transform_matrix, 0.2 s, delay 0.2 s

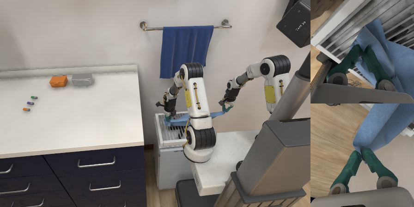R 415 -137 738, 0 1 -100, 70 71 1, 2. L 433 236 672, 0 0 -100, 62 -79 0, 2. Camera -406 436 1523, 76 -10 -64, -12 -99 1
right matrix: -0.712 0.702 0.005 0.415 0.702 0.712 0.007 -0.137 0.001 0.008 -1.000 0.738; gripper: 0.002
left matrix: 0.786 0.618 0.000 0.433 0.618 -0.786 0.000 0.236 0.000 0.000 -1.000 0.672; gripper: 0.002

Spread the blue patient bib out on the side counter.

right matrix: -0.710 0.704 0.004 0.372 0.704 0.710 0.003 -0.141 0.000 0.005 -1.000 0.693; gripper: 0.004
left matrix: 0.785 0.619 -0.002 0.382 0.619 -0.785 0.003 0.238 0.000 -0.003 -1.000 0.615; gripper: 0.001
